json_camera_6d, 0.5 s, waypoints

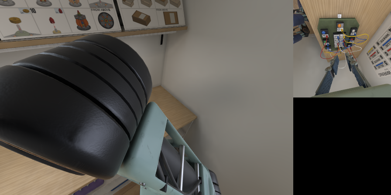R -221 100 503, 47 23 86, -71 -48 51, 29. Head 2 42. Camera 683, 0 -74 -67
{"arm": {"position": [-0.221, 0.100, 0.503], "rotation": [-0.531, 0.845, 0.066, -0.708, -0.485, 0.513], "gripper": 0.029}, "head": [0.041, 0.733]}

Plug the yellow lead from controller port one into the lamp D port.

{"arm": {"position": [-0.176, 0.110, 0.515], "rotation": [-0.362, 0.932, 0.003, -0.862, -0.336, 0.379], "gripper": 0.062}, "head": [0.041, 0.731]}
